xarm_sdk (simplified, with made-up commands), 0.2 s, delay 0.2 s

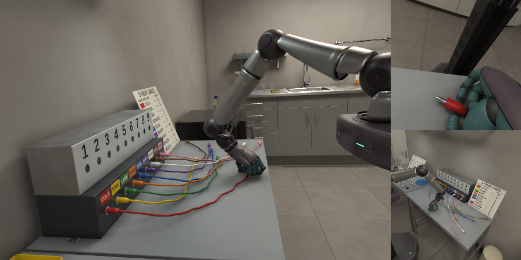R 361 -306 -3, -14 -23 -96, -86 50 0, 15, tips 17 26 106, 17 68 108, 6 44 74, -10 40 66, -22 39 60. Base. Camera 486 750 416, 7 -97 -21, -100 -6 -7
arm.set_servo_cartesian([360.9, -305.6, -2.6, -179.9, -15.7, -120.3])
arm.set_gripper_position(130)
arm.move_thumb(17.0, 26.2, 106.3)
arm.move_index(17.3, 68.1, 107.5)
arm.move_middle(6.5, 43.6, 74.3)
arm.move_ring(-9.7, 40.4, 65.8)
arm.move_little(-21.5, 39.3, 59.6)
base.move(0.0, 0.0, 0.0)

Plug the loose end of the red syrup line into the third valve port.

arm.set_servo_cartesian([361.1, -305.8, -2.7, -179.9, -15.7, -120.3])
arm.set_gripper_position(63)
arm.move_thumb(17.0, 31.2, 106.3)
arm.move_index(17.3, 63.1, 107.5)
arm.move_middle(5.7, 43.0, 73.6)
arm.move_little(-21.1, 39.3, 59.0)
base.move(0.2, 0.0, 0.0)
